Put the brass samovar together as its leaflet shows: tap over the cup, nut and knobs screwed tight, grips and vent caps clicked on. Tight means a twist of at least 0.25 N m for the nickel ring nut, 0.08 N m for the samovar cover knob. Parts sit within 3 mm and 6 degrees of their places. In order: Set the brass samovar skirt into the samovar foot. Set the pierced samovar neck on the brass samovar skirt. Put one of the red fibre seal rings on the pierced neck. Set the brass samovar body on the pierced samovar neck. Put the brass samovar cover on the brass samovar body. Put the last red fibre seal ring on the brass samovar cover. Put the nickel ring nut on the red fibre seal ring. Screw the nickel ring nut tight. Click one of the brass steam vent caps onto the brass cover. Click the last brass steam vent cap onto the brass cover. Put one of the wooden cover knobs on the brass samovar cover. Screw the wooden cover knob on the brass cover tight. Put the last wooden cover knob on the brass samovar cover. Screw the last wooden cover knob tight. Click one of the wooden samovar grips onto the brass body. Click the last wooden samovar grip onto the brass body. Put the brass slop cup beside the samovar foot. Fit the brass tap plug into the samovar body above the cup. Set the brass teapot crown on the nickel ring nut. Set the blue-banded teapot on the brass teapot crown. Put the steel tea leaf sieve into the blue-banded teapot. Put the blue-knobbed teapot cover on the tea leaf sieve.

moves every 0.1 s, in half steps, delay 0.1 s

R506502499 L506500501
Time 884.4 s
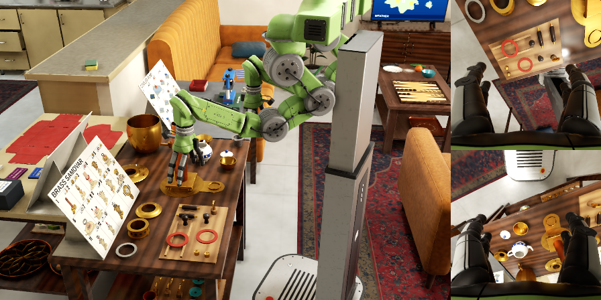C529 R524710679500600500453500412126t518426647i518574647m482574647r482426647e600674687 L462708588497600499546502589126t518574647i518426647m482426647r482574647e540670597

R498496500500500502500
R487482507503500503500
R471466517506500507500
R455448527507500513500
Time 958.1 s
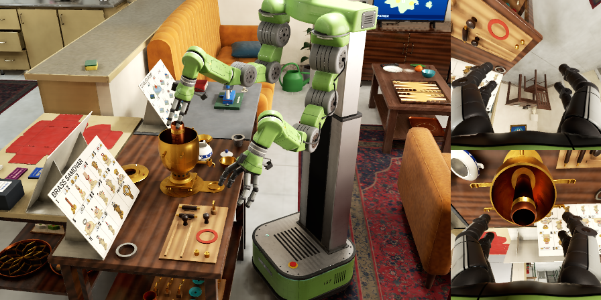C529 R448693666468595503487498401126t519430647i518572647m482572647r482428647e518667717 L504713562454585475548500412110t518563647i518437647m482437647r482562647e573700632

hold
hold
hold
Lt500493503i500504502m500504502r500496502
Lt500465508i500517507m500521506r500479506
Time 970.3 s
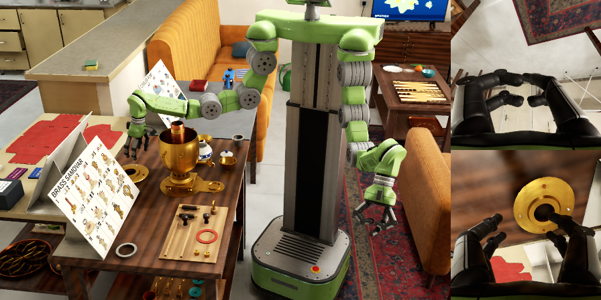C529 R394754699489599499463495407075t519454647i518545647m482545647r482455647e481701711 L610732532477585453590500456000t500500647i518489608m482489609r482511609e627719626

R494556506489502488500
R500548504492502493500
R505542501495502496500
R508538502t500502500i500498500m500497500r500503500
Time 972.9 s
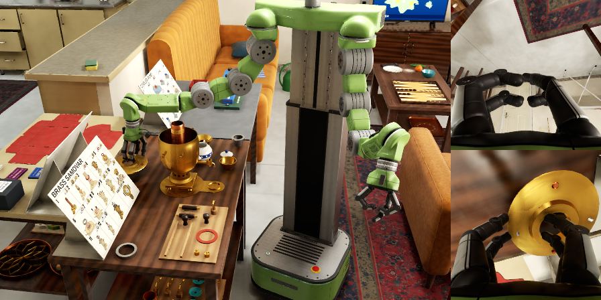C529 R392755699497600492461492408054t519466646i518535647m482535646r482466646e475685713 L610715532477585453590500456000t500500647i518489608m482489609r482511609e627702625

R510476501e470448508 L503486498e484476512
L503498498
hold
R510494501
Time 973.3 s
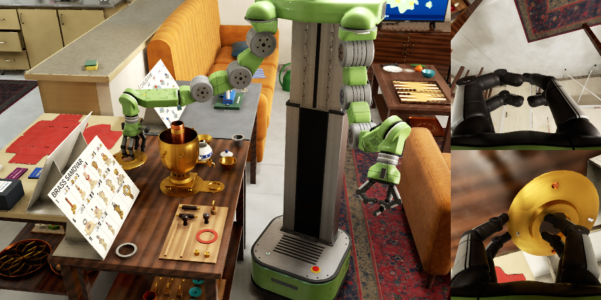C529 R392752699497600492461492408054t519466646i518535647m482535646r482466646e475681712 L610712532477585453590500456000t500500647i518489608m482489609r482511609e627699626

hold
hold
R513484502498496501500
R514468501498490501500t499537486i501450476m501450476r501550476
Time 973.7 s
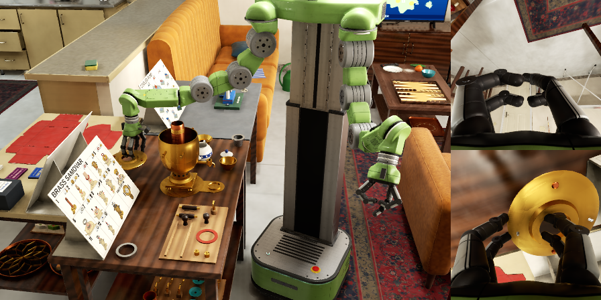C529 R392751699497600492461492408054t519466646i518535647m482535646r482466646e475681713 L610712532477585453590500456000t500500647i518489608m482489609r482511609e627699626

R518446499499482503500
R520422495499474503500
R522406494498468501500
R524398493500464500500
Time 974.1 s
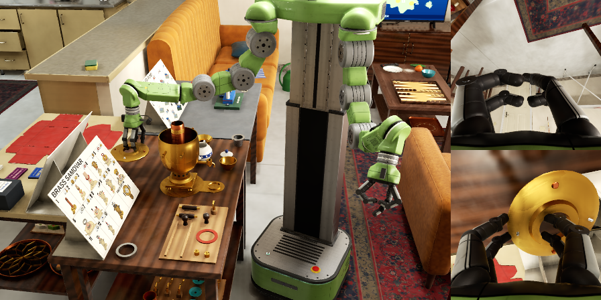C529 R395736698497600491479491403054t519466646i518535647m482535646r482466646e477678713 L610712532477585453590500456000t500500647i518489608m482489609r482511609e627699626

R524398493500464500500
R524398493499464498500
R527400491499464498500e473424502 Le483504507
R531402489500464500500
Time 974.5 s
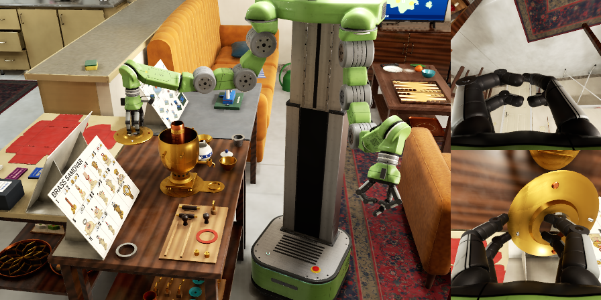C529 R398715697499600491505491401054t519466646i518535647m482535646r482466646e478667712 L610712532477585453590500456000t500500647i518489608m482489609r482511609e627699626

R538416485502468499500
R544436484501472497500
R539456484499478498500
R531474489499486498500
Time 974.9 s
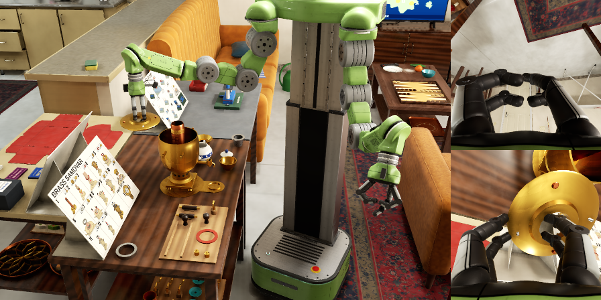C529 R405700694501600492526492404054t519466646i518535647m482535646r482466646e483658710 L610712532477585453590500456000t500500647i518489608m482489609r482511609e627699626

R520486495499494498500
hold
hold
R507498500499500498500
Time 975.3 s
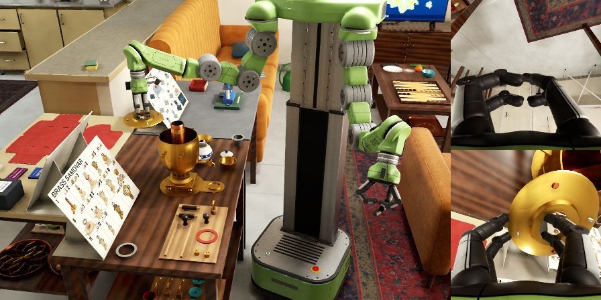C529 R407699693501600492529492405054t519466646i518535647m482535646r482466646e484657710 L610712532477585453590500456000t500500647i518489608m482489609r482511609e627699626

hold
hold
B501501498
B502504493
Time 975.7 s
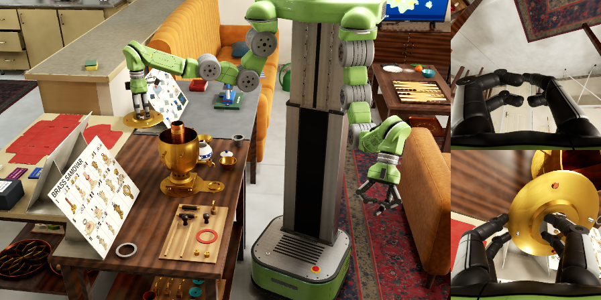C529 R407699693502600492529492404054t519466646i518535647m482535646r482466646e483656710 L610712532477585453590500455000t500500647i518489608m482489609r482511609e627699626

B503507487
B505511480
B508515473
B510518466
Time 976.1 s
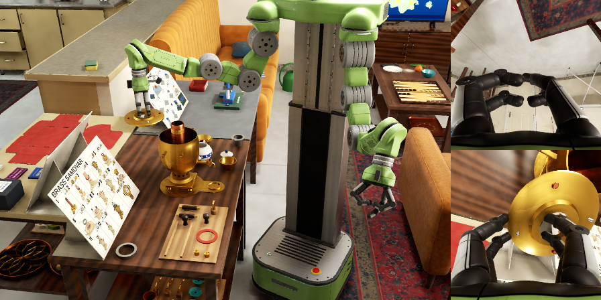C529 R409699700502600492523492403054t519466646i518535647m482535646r482466646e486656712 L602712527474585455587500450000t500500647i518489608m482489609r482511609e625699619

B512521460
B513524455
B515529447
R508500514497500500500 B516533440
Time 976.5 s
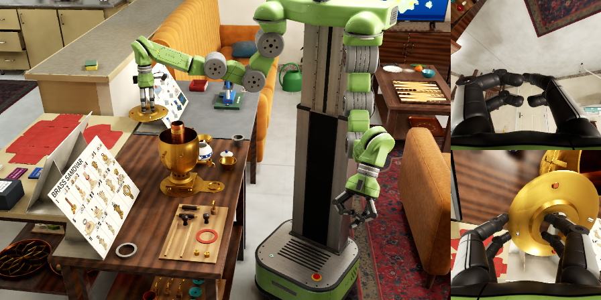C529 R413699712501600493510493401054t519466646i518535647m482535646r482466646e492657717 L582714515468586459579501439000t500500647i518489608m482489609r482511609e618700607

B519534437
B520534435
Ri501450476m501450476r501550476 B521535431
Ri501450476m501450476r501550476 B522536428
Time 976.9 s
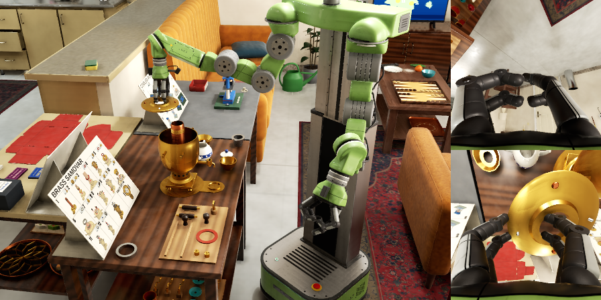C529 R427699736499600492490492401054t519466646i518535647m482535646r482466646e504657723 L552711509460585466565500424000t500500647i518489608m482489609r482511609e604700590

Ri501450476m501450476r501550476 B524538424
Ri501450476m501450476r501550476 B526540421
Ri501450476m501450476r501550476 B526542419
Ri501450476m501450476r501550476 B525543418
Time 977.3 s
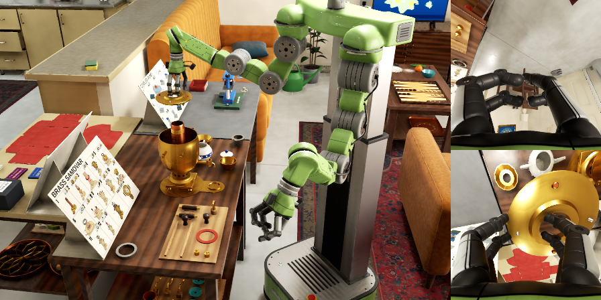C529 R445699755497600493466492406054t519466646i518535647m482535646r482466646e517657725 L512712505454585476546500411000t500500647i518489608m482489609r482511609e583700572

R509498500i501450476m501450476r501550476 B525543417
Ri501450476m501450476r501550476 B526544416
Ri501450476m501450476r501550476 B526544416
Ri501450476m501450476r501550476 B526543416
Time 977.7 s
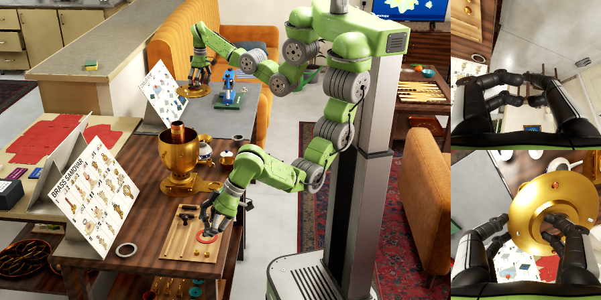C529 R471699771495600493444492418054t519466646i518535647m482535646r482466646e533657724 L472712512449585489521500402000t500500647i518489608m482489609r482511609e558700559

Ri501450476m501450476r501550476 B526542418
Ri501450476m501450476r501550476 B525542420
Ri501450476m501450476r501550476 B524541423
Ri501450476m501450476r501550476 B523539425
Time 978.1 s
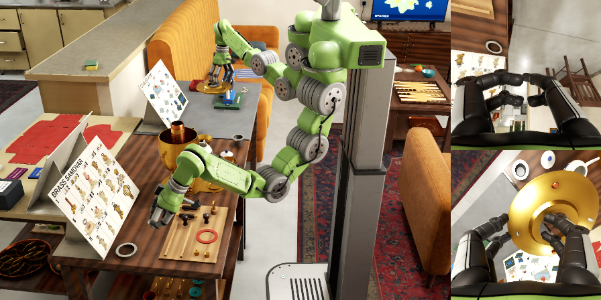C529 R495699778495600495425493434054t519466646i518535647m482535646r482466646e547657720 L434714527449586502497501400000t500500647i518489608m482489609r482511609e531700554

Ri501450476m501450476r501550476 B522537428
Ri502450476m502450476r501550477 B520535432
Ri502450476m502450476r502550477 B519533435
R500498494i502450476m502450476r502550476 B518531441
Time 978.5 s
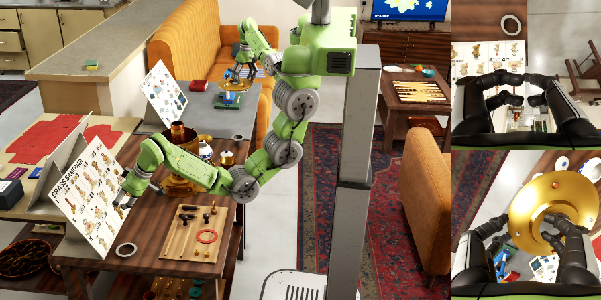C529 R523699783493600496413492451054t519466646i518535647m482535646r482466646e559656714 L410712550449585512476500403000t500500647i518489608m482489609r482511609e508700555

Ri502450476m502450476r502550476 B517529447
Ri502450476m502450476r502550477 B514526452
Ri502450476m502450476r502550477 B512523457
Ri502450476m502450476r502550477 B511519463
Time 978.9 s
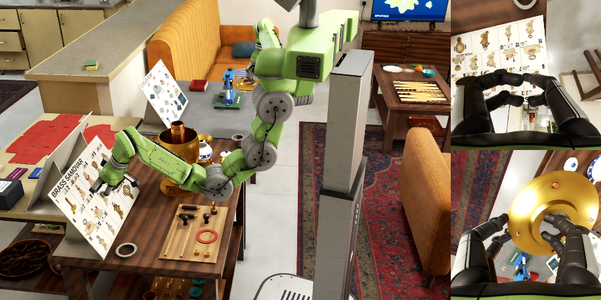C529 R539699781493600498407492465054t519466646i518535647m482535646r482466646e565656707 L392713567452585520462500408000t500500647i518489608m482489609r482511609e492700558

Ri502450476m502450476r502550477 B509516470
Ri502450476m502450476r502550477 B506512476
Ri502450476m502450476r502550477 B504509482
Ri502450476m502450476r502550477 B503506490
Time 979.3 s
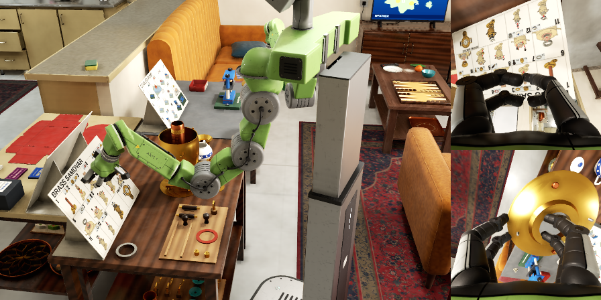C529 R548699779492600498404492472054t519466646i518535647m482535646r482466646e569656704 L386712578454585523455500411000t500500647i518489608m482489609r482511609e484700560

Rt499537487i502450476m502450476r502550477
Ri502450476m502450476r502550477
Ri502450476m502450476r502550477 L505500497
Ri502450476m502450476r502550477
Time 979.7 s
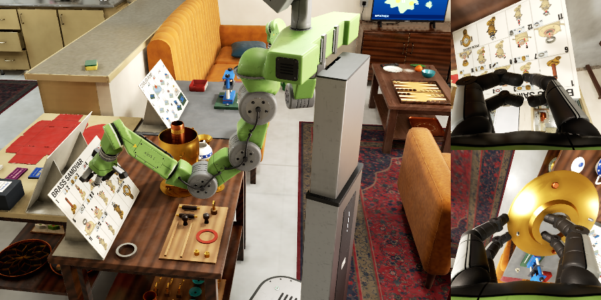C529 R549699779492600498404492472054t518466646i518535647m482535646r482466646e569656704 L385712578454585524454500411000t500500647i518489608m482489609r482511609e483700560

Ri502450476m502450476r502550477
Ri502450476m502450476r502550477
Ri502450476m502450476r502550477
Ri502450476m502450476r502550477
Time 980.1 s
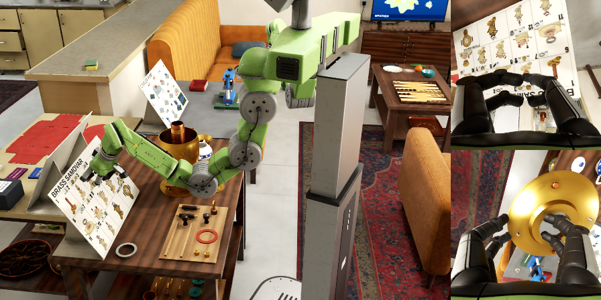C529 R549699779492600498404492472054t518466646i518535647m482535646r482466646e569656704 L385712578454585524454500411000t500500647i518489608m482489609r482511609e483701560

Ri502450476m502450476r502550477
Ri502450476m502450476r502550477
R499496491i502450476m502450476r502550477
R487494482501496502500i502450476m502450476r502550477
R470490473501492502500i502450476m502450476r502550477
R446488460498488501500i502450476m502450476r502550477
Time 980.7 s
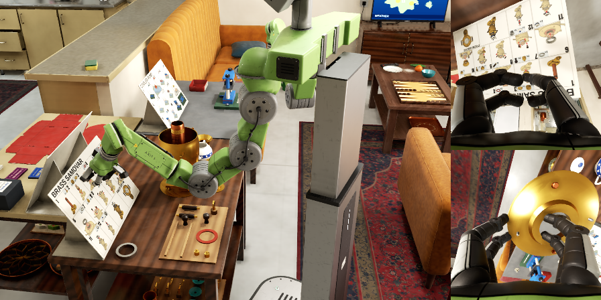C529 R547699778492600498405492470054t518466646i518535647m482535646r482466646e567657702 L385712578454585524454500411000t500500647i518489608m482489609r482511609e483701560

R428484450498484501500i502450476m502450476r502550477
R418482444498480501500i502450476m502450476r502550477 L502500496
R417480442499480503500i502450476m502450476r502550477
R417482442499480503500i502450476m502450476r502550477
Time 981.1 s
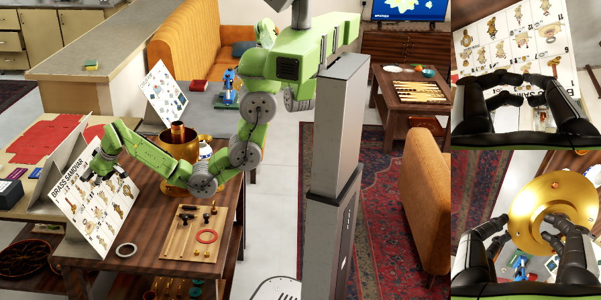C529 R530695768493600497409493459054t518466646i518535647m482535646r482466646e560655695 L385712578454585524454500411000t500500647i518489608m482489609r482511609e483700560

R417484442498480501500i502450476m502450476r502550477
R417482442498480501500i502450476m502450476r502550477
R420482443499480503500i502450476m502450476r502550477
R420482443499480503500i502450476m502450476r502550477
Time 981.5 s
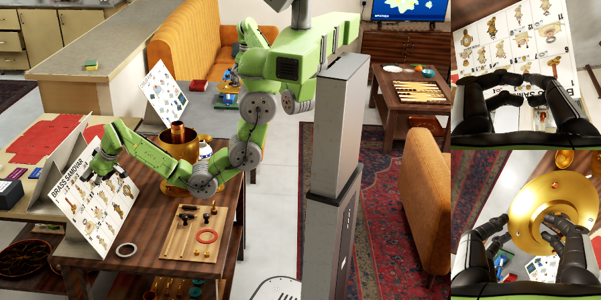C529 R512692756494600496416493445054t518466646i518535647m482535646r482466646e553653690 L385712578454585524454500411000t500500647i518489608m482489609r482511609e483700560

R418482444498480501500i502450476m502450476r502550477
R419482446498480501500i502450476m502450476r502550477
R421482445499480503500i502450476m502450476r502550477
R423482441499480503500i502450476m502450476r502550477
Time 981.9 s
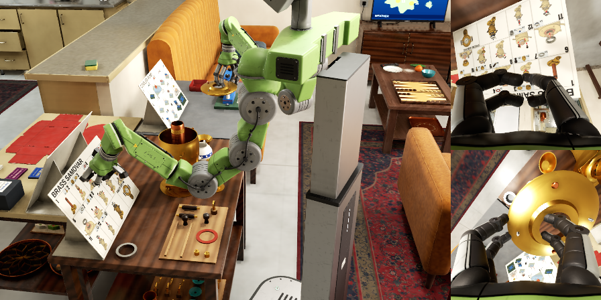C529 R493688745495600495426493433054t518466646i518535647m482535646r482466646e544650686 L385712578454585524454500411000t500500647i518489608m482489609r482511609e483700560

R425484437499480503500i502450476m502450476r502550477 L505500497
R430486430499480503500i502450476m502450476r502550477
R436486424499480503500i502450476m502450476r502550477
R442490418500480504500i502450476m502450476r502550477
